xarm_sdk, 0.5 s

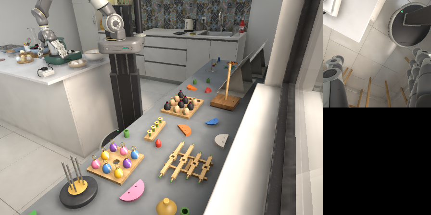R 73 -471 1106, 0 0 -100, 0 100 0, 152, tips 0 -92 176, 30 90 178, 0 90 178, -30 90 178. Base. Camera 1513 399 1451, -88 -6 -48, -5 100 -3
arm.set_servo_cartesian([73.3, -471.5, 1105.6, 180.0, 0.1, 180.0])
arm.set_gripper_position(850)
arm.move_thumb(0.0, -92.3, 176.1)
arm.move_index(30.3, 90.1, 178.2)
arm.move_middle(0.0, 90.1, 178.2)
arm.move_ring(-30.3, 90.1, 178.2)
base.move(0.0, 0.0, 0.0)

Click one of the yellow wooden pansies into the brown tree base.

arm.set_servo_cartesian([74.2, -471.7, 1106.5, 180.0, 0.0, 180.0])
base.move(16.1, 0.5, 3.9)
